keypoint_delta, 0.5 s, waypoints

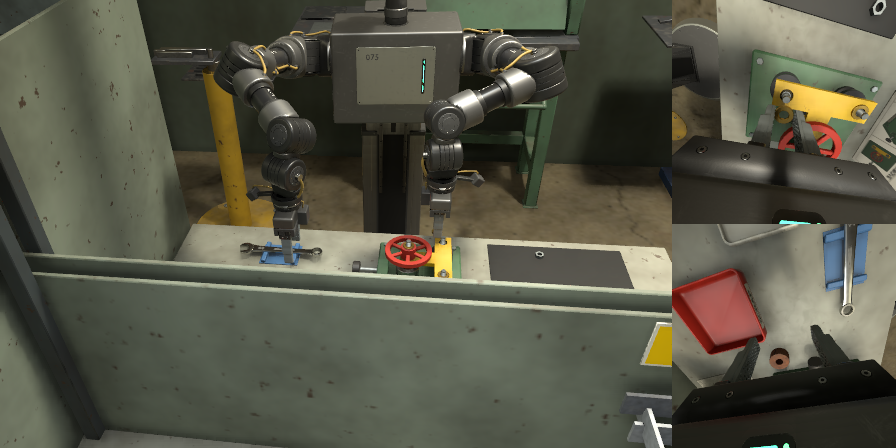R -139 870 1076, 0 100 0, 14 0 99, 72. L 212 881 1142, 0 100 0, -14 0 -99, 26. Camera 1019, -2 60 80, 100 4 0

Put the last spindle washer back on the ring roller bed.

R500500500 L516508498502500525495500475
